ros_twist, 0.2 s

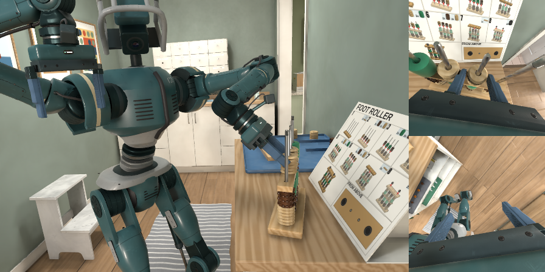R 259 -326 345, 0 0 -100, 0 -100 0, 110. L 539 62 167, 69 26 -68, 35 -94 0, 47. Base. Camera 841 -560 408, -66 71 -25, 74 67 -7

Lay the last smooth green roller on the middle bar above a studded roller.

right_twist: {linear: {x: 0.000, y: 0.000, z: 0.000}, angular: {x: 0.00, y: 0.00, z: 0.00}}
right_gripper: {position: 0.110}
left_twist: {linear: {x: -0.091, y: -0.023, z: 0.046}, angular: {x: 0.00, y: 0.00, z: 0.00}}
left_gripper: {position: 0.047}
cmd_vel: {linear: {x: 0.000, y: 0.000}, angular: {z: 0.00}}
